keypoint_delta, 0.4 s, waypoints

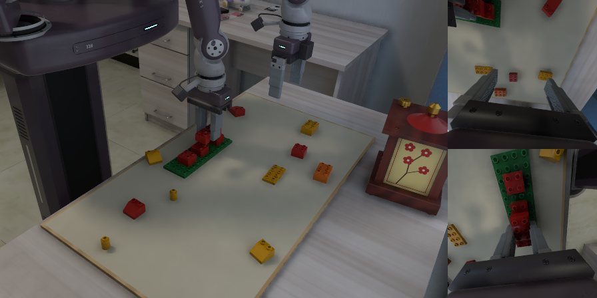R -10 522 830, 1 100 0, -82 0 58, 31. L 170 415 884, 0 100 0, 58 0 81, 94. Base. Camera 583, 3 57 82, 100 -5 0

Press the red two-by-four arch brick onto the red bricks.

R499504500474499519525499483 L500500501500500499500501499 B500500500
